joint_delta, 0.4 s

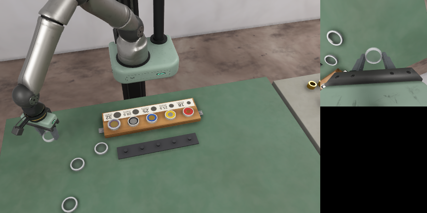R joints 45 36 1 97 -1 48 -13, 423 -379 69, -2 1 -100, -50 -87 0, 51. Torso joints 555. Base. Camera 1066 -98 919, -62 14 -77, 22 98 0

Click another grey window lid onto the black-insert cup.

R433429521604480514566490
